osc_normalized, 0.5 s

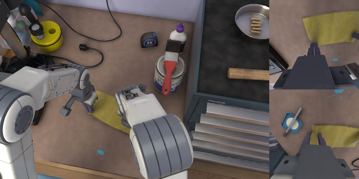R 590 -25 30, 4 -1 -100, 33 95 0, 28. L 617 140 41, 0 0 -100, -28 -96 0, 2. Camera 294 -100 924, 44 10 -89, 19 -98 -1

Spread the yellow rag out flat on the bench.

[-0.022, 0.015, 0.005, 0.000, 0.000, 0.000, 0.31, 0.005, -0.001, 0.011, 0.000, 0.000, 0.000, 0.92]
